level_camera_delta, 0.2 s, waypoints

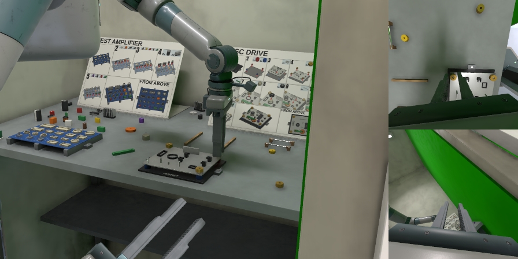R -8 343 620, 64 -46 61, 69 69 -21, 30. L 73 470 1233, -1 100 0, -26 0 -97, 27. Base. Camera 512, 0 31 95, 100 -1 0

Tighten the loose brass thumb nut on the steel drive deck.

R500500500 L499500500500447500501 B500500500
